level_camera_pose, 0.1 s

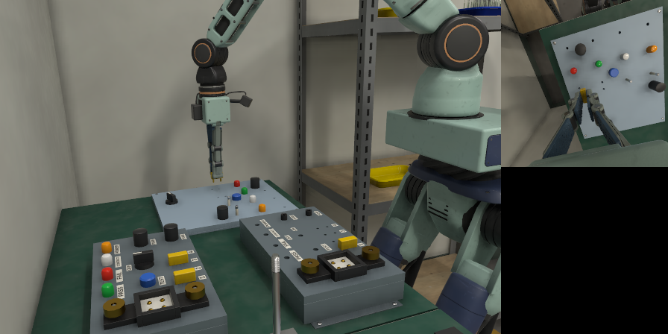R -96 291 1002, -1 100 0, 33 0 -95, 11. Base. Camera 348, -1 28 96, 100 3 0
R476573501499600500533500405011 B500500500

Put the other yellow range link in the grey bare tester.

R482568492500600500533500406000
